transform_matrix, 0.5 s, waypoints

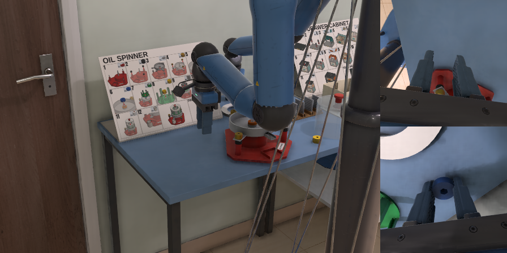R 584 -382 15, 8 -15 -99, 87 50 0, 31. L 324 127 132, 0 0 -100, 86 -51 0, 32. Base. Camera -515 1176 749, 59 -69 -42, -76 -65 -1
right matrix: -0.488 0.869 0.084 0.584 0.856 0.495 -0.149 -0.382 -0.171 -0.001 -0.985 0.015; gripper: 0.031
left matrix: 0.514 0.858 0.001 0.324 0.858 -0.514 0.004 0.127 0.004 -0.001 -1.000 0.132; gripper: 0.032
base: 0.000 0.000 0.000

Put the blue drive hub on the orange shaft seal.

right matrix: -0.488 0.869 0.085 0.581 0.856 0.495 -0.149 -0.379 -0.171 0.000 -0.985 0.024; gripper: 0.000
left matrix: 0.514 0.858 0.001 0.323 0.858 -0.514 0.004 0.127 0.004 -0.001 -1.000 0.132
